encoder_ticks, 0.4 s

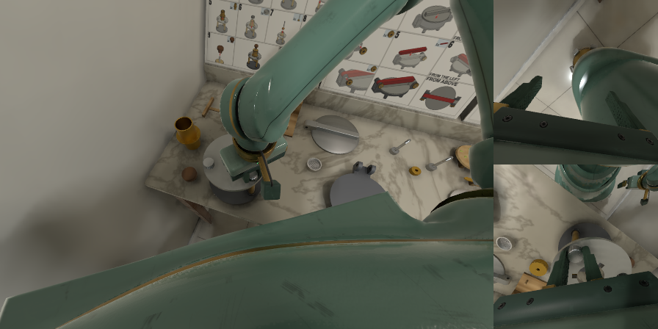R joints 114 20 -116 136 109 -77 -59, 284 -71 961, 1 0 -100, -23 97 0, 24. L joints -14 14 -27 63 15 -45 39, 118 235 468, 0 0 -100, 0 -100 0, 110. Torso joints 336. Base. Head -15 64. Camera 127 -16 1351, 42 -11 -90, -26 -97 0
3347,2272,733,3591,3288,1174,1378,24,1891,2208,1739,2767,2223,1539,2492,110,336,0,0,2048,1878,2775

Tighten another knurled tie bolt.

3345,2273,734,3589,3288,1173,1366,39,1891,2208,1739,2767,2223,1539,2492,110,336,0,0,2048,1878,2774
